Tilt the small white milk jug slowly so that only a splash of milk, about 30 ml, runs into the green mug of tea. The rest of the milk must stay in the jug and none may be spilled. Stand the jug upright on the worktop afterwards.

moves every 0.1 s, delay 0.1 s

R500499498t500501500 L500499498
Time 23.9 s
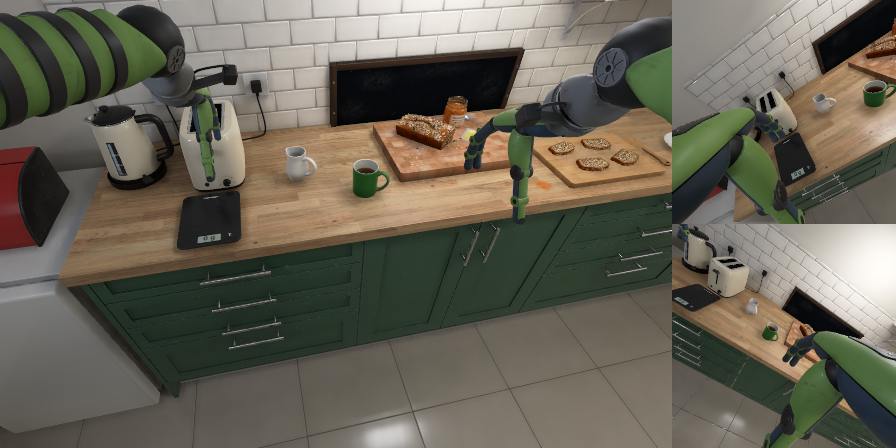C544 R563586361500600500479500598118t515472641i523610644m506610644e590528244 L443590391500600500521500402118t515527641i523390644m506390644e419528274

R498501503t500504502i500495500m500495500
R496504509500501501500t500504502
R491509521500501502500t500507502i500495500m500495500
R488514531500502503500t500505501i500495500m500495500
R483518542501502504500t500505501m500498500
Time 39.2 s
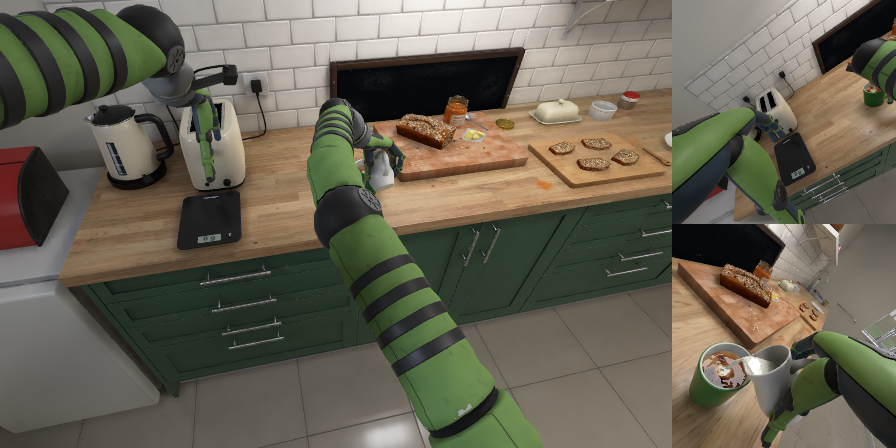C544 R531650452515599495588489547076t514492645i524584644m506584645e506590345 L444590391500600500521500402118t515527641i523390644m506390644e419528273

R501498497514500505500
R502498497515500506500
R502498497516500506500
R503497493517500507500
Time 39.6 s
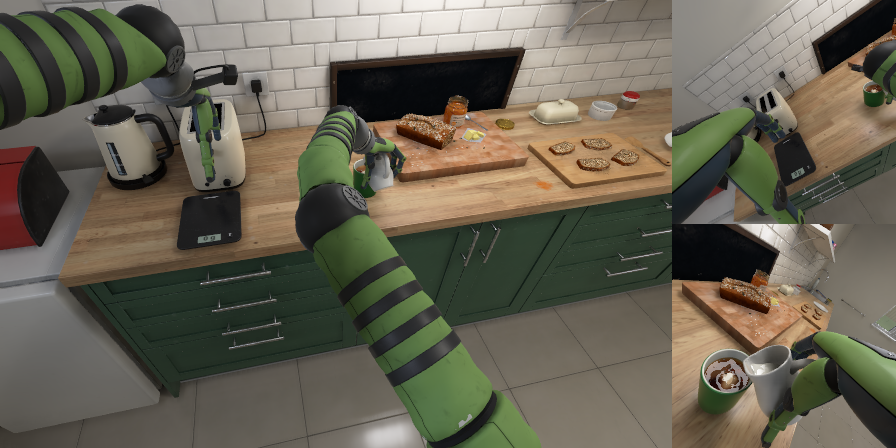C544 R531650453508599510588488545076t514492645i524584644m506584645e499583339 L444590391500600500521500402118t515527641i523390644m506390644e419528273

R503496490517500507500
R504495487517500507500
R505496487517500506500
R506496487516500506500
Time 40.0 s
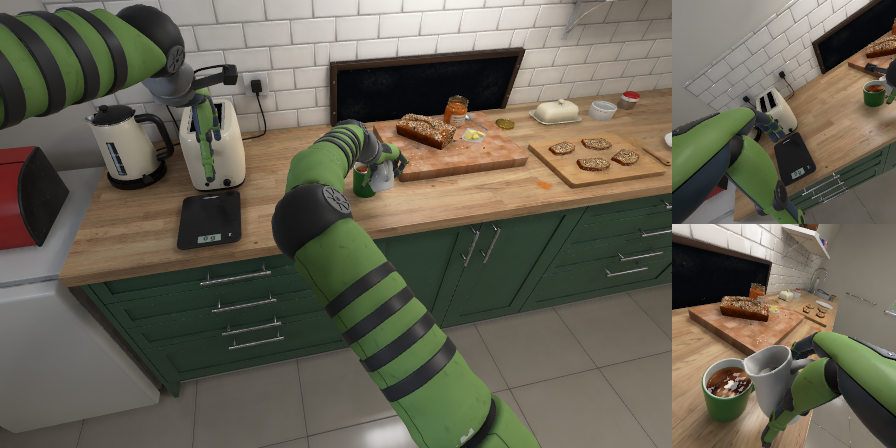C544 R531649452500595530589487543076t514492645i524584644m506584645e493577330 L444590391500600500521500402118t515527641i523390644m506390644e419528273

R505497488515500505500
R504497490512500504500
R502498493509501503500
R502498496
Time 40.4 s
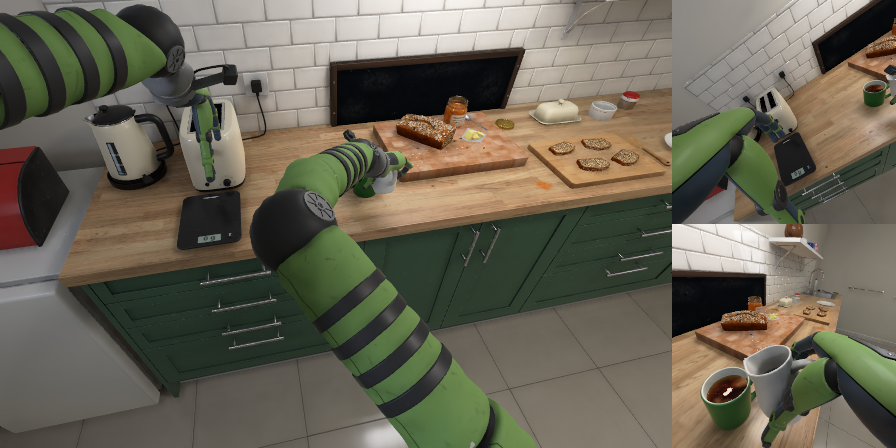C544 R532649449493588547590485540076t513492645i524584644m506584645e489574323 L444590391500600500521500402118t515527641i523390644m506390644e419528273

hold
hold
hold
hold
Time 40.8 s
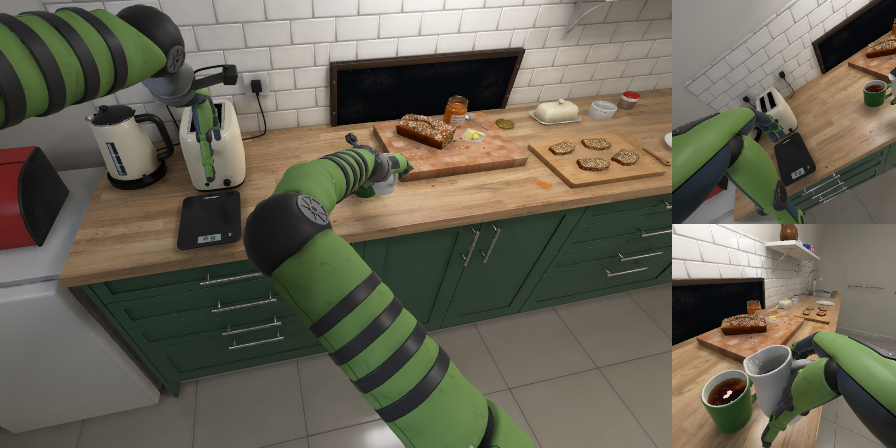C544 R533649448492586551591485539076t513492645i524584644m506584645e488574322 L444590391500600500521500402118t515527641i523390644m506390644e419528273

hold
R499498499
hold
hold
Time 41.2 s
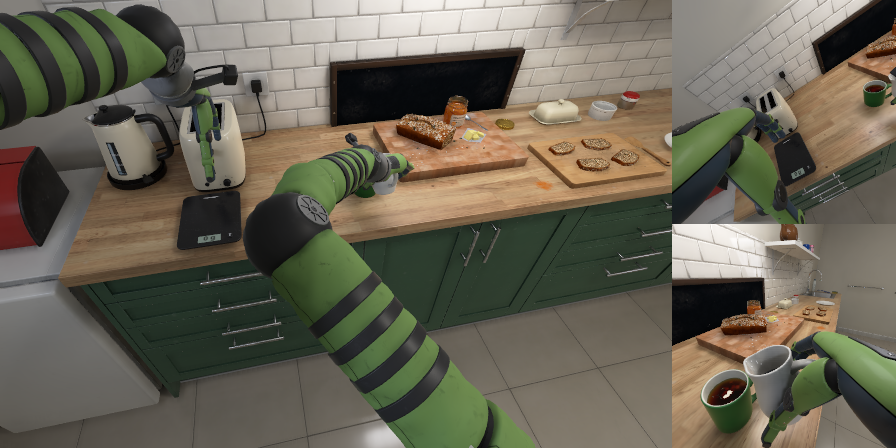C544 R532649448492586551591485539076t513492645i524584644m506584645e488574322 L444590391500600500521500402118t515527641i523390644m506390644e419528273

hold
hold
hold
hold
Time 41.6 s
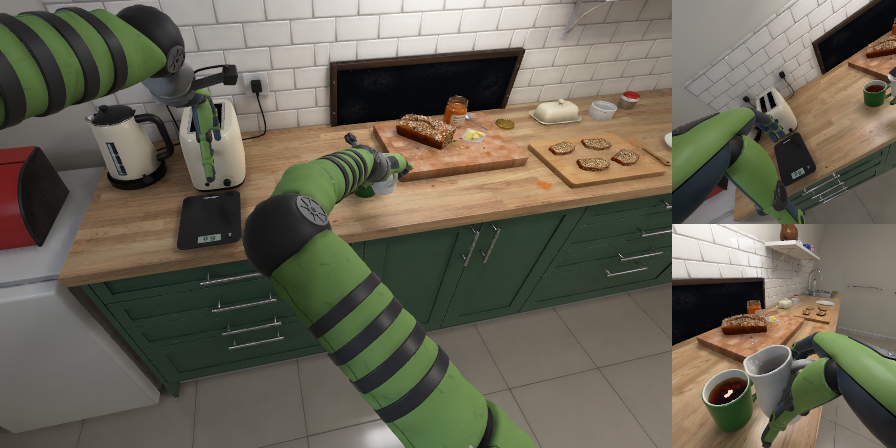C544 R532649448492586551591485539076t513492645i524584644m506584645e487574322 L444590391500600500521500402118t515527641i523390644m506390644e419528273

hold
hold
R500497499
R496496498501498501500
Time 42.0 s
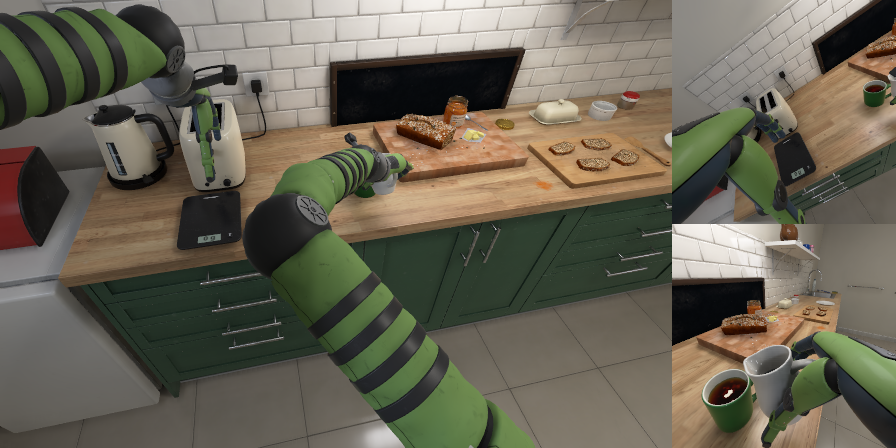C544 R532649448492586551591485539076t513492645i524584644m506584645e487574322 L444590391500600500521500402118t515527641i523390644m506390644e419528273

R490494498502497502500
R481491498504495503500
R472489500506493504500
R463487502508491505500
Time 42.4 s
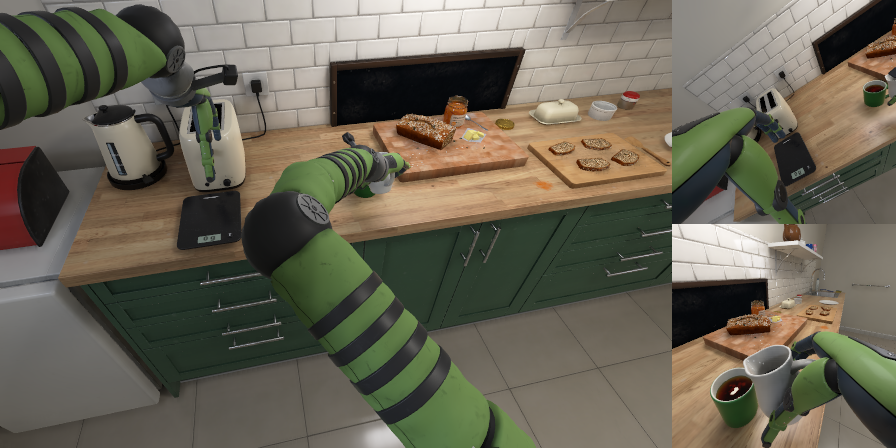C544 R529647448489585552590486541076t513492645i524584644m506584645e487572320 L444590391500600500521500402118t515527641i523390644m506390644e419528273

R456486506509489505500
R450487512509486506500
R447489518509484506500
R447493526509483507500
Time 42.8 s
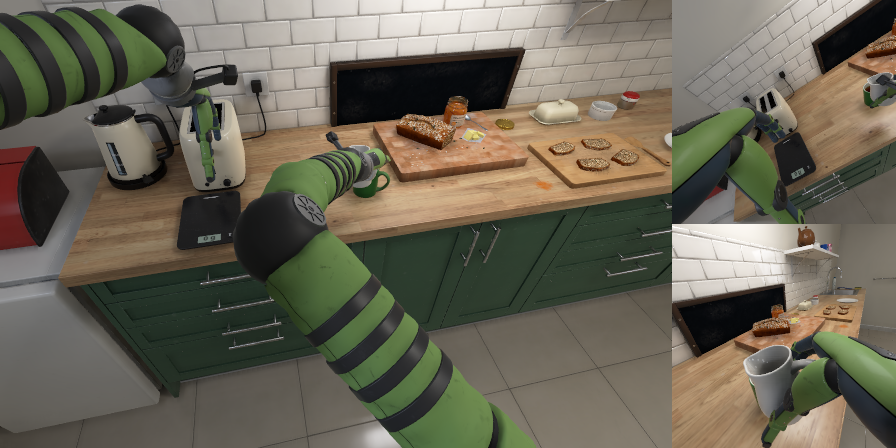C544 R514643451478578558585486551076t513492645i524584644m506584645e487569317 L443590391500600500521500402118t515527641i523390644m506390644e419528274

R450497532508483506500
R453501539506483505500
R457504543505483505500
R459507546504484504500
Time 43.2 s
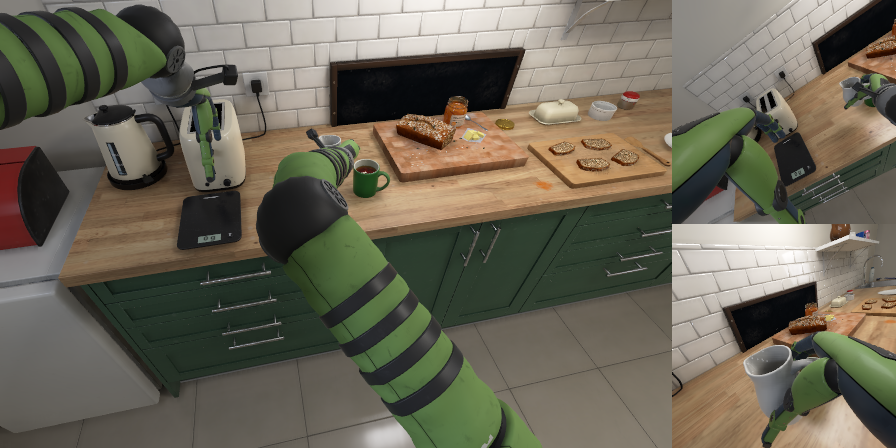C544 R494642462460571559574487566076t513492645i524584644m506584645e493569324 L444590391500600500521500402118t515527641i523390644m506390644e419528274

R462509548504484504500
R464515548503485503500
R467522545503486503500
R474532537502489503500
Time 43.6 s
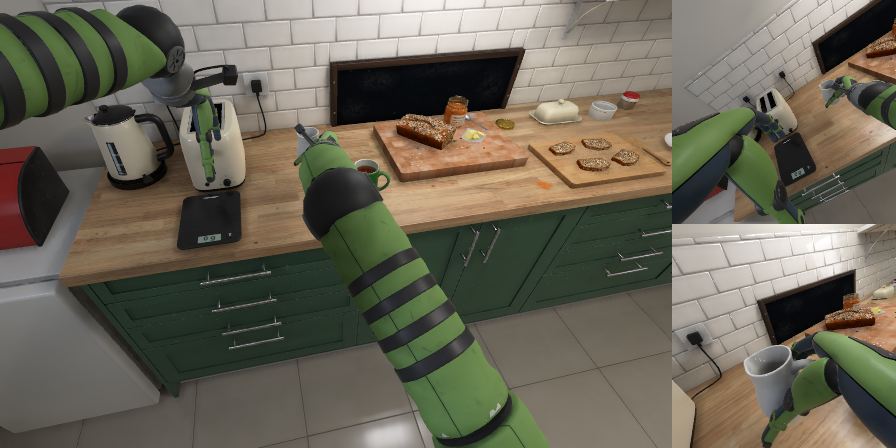C544 R479645478447566552560486579076t513492645i524584644m506584645e505578340 L444590391500600500521500402118t515527641i523390644m506390644e419528273

R481540527502492503500
R489543517
R493540509501498501500
R496531504
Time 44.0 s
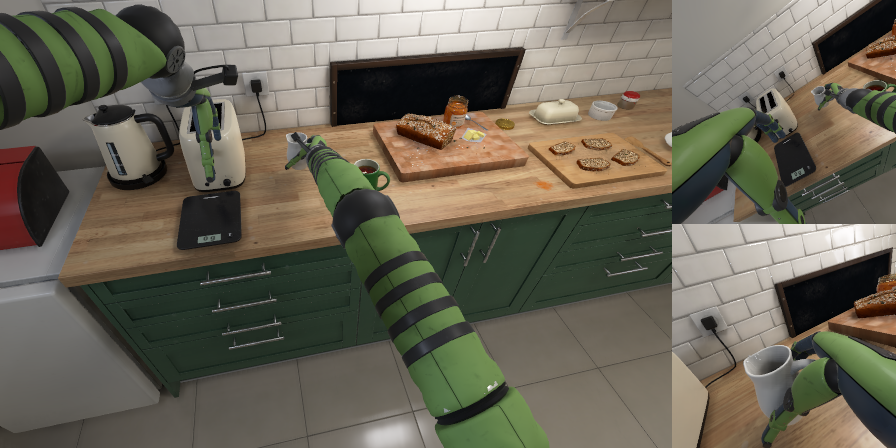C545 R469661487440564547552486585076t513492645i524584644m506584645e512601350 L442593389500600500521500402118t515527641i523390644m506390644e418531271

R498523502
R500515501
R500509500
hold
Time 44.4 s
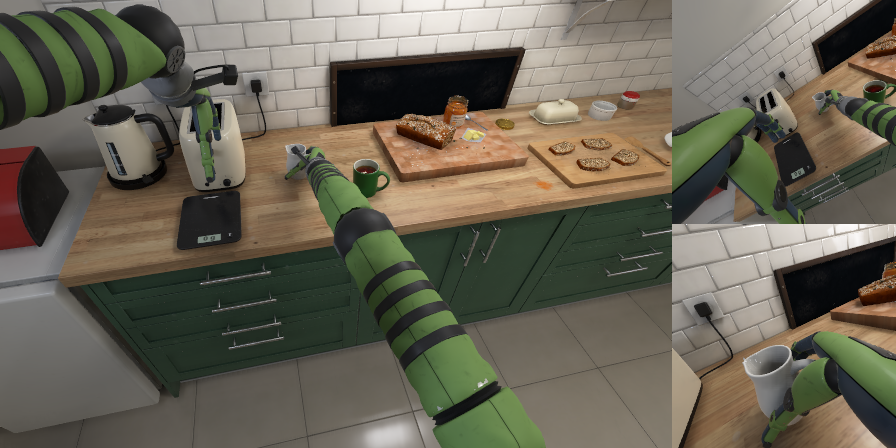C545 R467671489439564547551486585076t513492645i524584644m506584645e512612352 L442593389500600500521500402118t515527641i523390644m506390644e418531271

hold
R501499498
hold
hold
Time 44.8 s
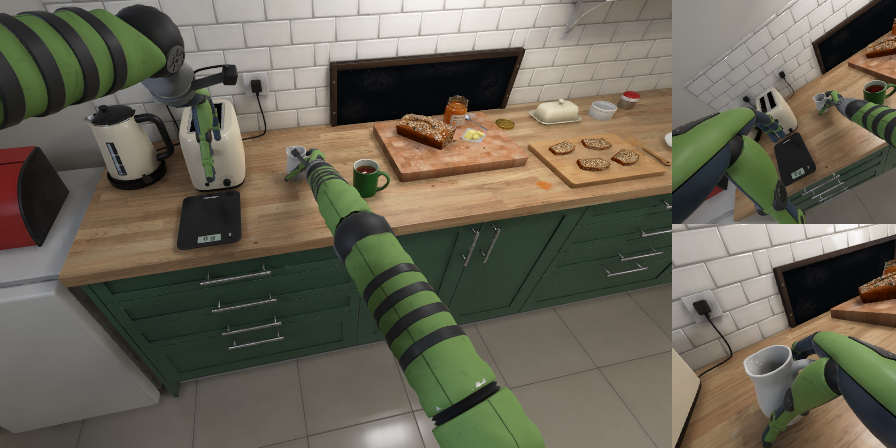C544 R468670491439564547551486585076t513492645i524584644m506584645e513610354 L444590391500600500521500402118t515527641i523390644m506390644e419528273

R501500498t501515503i499488498m500493498
Rt499500500i500499500m500499500
Rt500499501i500501500m500501500
Rt500499499i500501500m500501500
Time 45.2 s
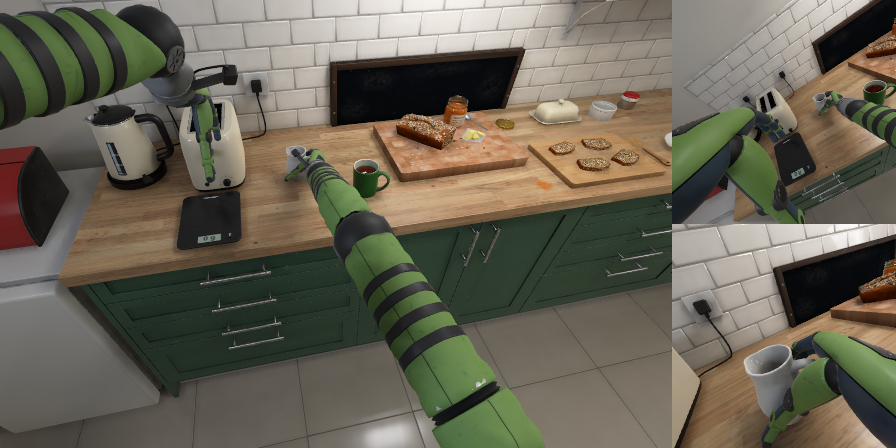C544 R468670491439564547551486585078t513491645i524585644m506585645e513610354 L444590391500600500521500402118t515527641i523390644m506390644e419528273

Rt501504500i500501500m500502500
Rt500501499i500502500m500502500
Rt501490499i499513500m500513499
Rt501485497i499518499m500518498
